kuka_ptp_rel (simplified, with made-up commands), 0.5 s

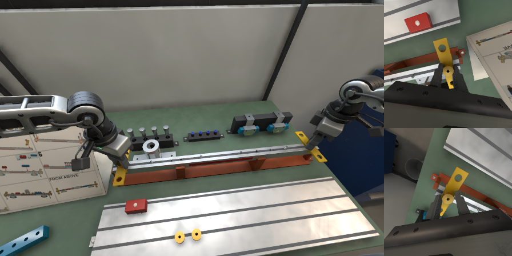R joints 67 82 -78 96 -94 79 155, 388 -461 110, 0 0 -100, -64 77 0, 33. L joints 91 48 -106 115 -96 76 40, 388 179 110, 0 0 -100, 46 89 0, 23. Torso joints 460. Base. Head -7 46. Camera 120 -10 514, 69 -8 -72, -12 -99 0

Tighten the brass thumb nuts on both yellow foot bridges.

R: PTP_REL {A1 -0.12, A2 -0.09, A3 -0.10, A4 -0.09, A5 -0.06, A6 -0.21, A7 0.01}
L: PTP_REL {A1 0.45, A2 -0.13, A3 -0.86, A4 0.01, A5 -0.04, A6 -0.70, A7 -55.77}
L: GRIP(0.1)
SET_torso({t1 1.4})
